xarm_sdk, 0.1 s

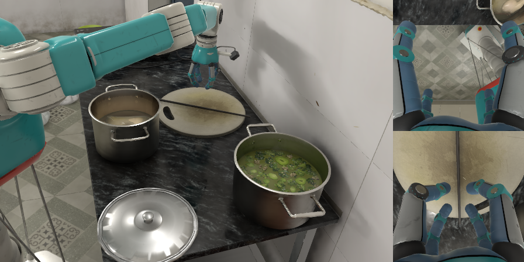R 640 -314 111, 1 1 -100, -82 57 0, 34, tips 0 -24 123, 23 0 123, 0 23 123, -23 0 123. L 451 -3 406, 0 0 -100, 0 -100 0, 126, tips 0 73 123, 73 0 123, 0 -73 123, -73 0 123. Camera -316 -740 673, 74 34 -58, 45 -89 5
right.set_servo_cartesian([639.5, -313.7, 110.8, -179.8, 0.5, -124.5])
right.set_gripper_position(226)
right.move_thumb(0.0, -23.7, 123.5)
right.move_index(23.3, 0.0, 123.3)
right.move_middle(0.0, 23.3, 123.2)
right.move_ring(-23.0, 0.0, 123.3)
left.set_servo_cartesian([450.9, -3.3, 406.1, -180.0, 0.1, 0.1])
left.set_gripper_position(850)
left.move_thumb(0.0, 72.7, 123.1)
left.move_index(72.8, 0.0, 123.1)
left.move_middle(0.0, -72.8, 123.1)
left.move_ring(-72.8, 0.0, 123.1)

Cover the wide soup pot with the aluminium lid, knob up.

right.set_servo_cartesian([639.6, -314.1, 131.2, -179.8, 0.4, -124.4])
right.move_index(23.2, 0.0, 123.4)
right.move_middle(0.0, 22.9, 123.2)
right.move_ring(-23.5, 0.0, 123.5)
left.set_servo_cartesian([451.2, -3.8, 426.6, -180.0, 0.0, 0.0])
